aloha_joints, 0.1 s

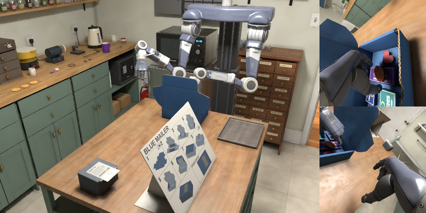R joints 20 28 37 101 34 -116 -68, 421 -376 1048, 15 9 -99, 84 51 17, 57, tips 15 -3 125, 15 96 126, 6 43 74, -10 40 66, -21 39 60. L joints -6 27 -54 86 4 -66 3, 441 -112 929, 21 15 -96, -58 81 0, 40, tips 15 -9 124, 14 -85 125, 7 -43 74, -10 -40 65, -22 -40 58. Torso joints 707. Base. Camera 1801 470 1685, -79 -42 -45, -47 88 -2
[-0.096, 0.465, -0.937, 1.503, 0.069, -1.152, 0.060, 0.42, 0.015, -0.009, 0.124, 0.014, -0.085, 0.125, 0.007, -0.043, 0.074, -0.010, -0.040, 0.065, -0.022, -0.040, 0.058, 0.348, 0.490, 0.650, 1.771, 0.590, -2.018, -1.190, 0.60, 0.015, -0.003, 0.125, 0.015, 0.096, 0.126, 0.006, 0.043, 0.074, -0.010, 0.040, 0.066, -0.021, 0.039, 0.060, 0.707, 0.000, 0.000, 0.000]

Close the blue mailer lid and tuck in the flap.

[-0.093, 0.516, -0.937, 1.612, 0.084, -1.277, 0.110, 0.43, 0.015, -0.009, 0.124, 0.014, -0.085, 0.125, 0.007, -0.043, 0.074, -0.010, -0.041, 0.066, -0.022, -0.040, 0.059, 0.348, 0.490, 0.650, 1.771, 0.590, -2.018, -1.190, 0.60, 0.015, -0.003, 0.125, 0.015, 0.096, 0.126, 0.006, 0.043, 0.074, -0.010, 0.040, 0.066, -0.022, 0.040, 0.059, 0.707, 0.000, 0.000, 0.000]
